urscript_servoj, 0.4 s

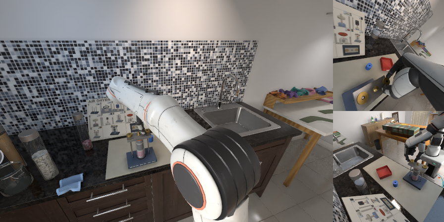R joints -21 10 85 -63 90 52, 640 98 197, 0 0 -100, 64 -77 0, 12, tips 22 43 177, 22 90 179, 9 62 106, -14 57 94, -30 56 84. Torso joints 430. Camera 31 136 618, 86 -20 -46, -23 -97 0
servoj([-0.3736, 0.1772, 1.4776, -1.0974, 1.5685, 0.9015])
rq_move(233)
set_thumb([0.022, 0.043, 0.177])
set_index([0.022, 0.090, 0.179])
set_middle([0.009, 0.062, 0.106])
set_ring([-0.014, 0.057, 0.094])
set_little([-0.030, 0.056, 0.084])
set_torso([0.430])

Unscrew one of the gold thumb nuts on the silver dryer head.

servoj([-0.3095, 0.0655, 1.6142, -0.8776, 1.2358, 0.6534])
rq_move(255)
set_thumb([0.023, 0.060, 0.172])
set_index([0.025, 0.070, 0.173])
set_middle([0.009, 0.061, 0.097])
set_ring([-0.014, 0.057, 0.087])
set_little([-0.029, 0.057, 0.078])
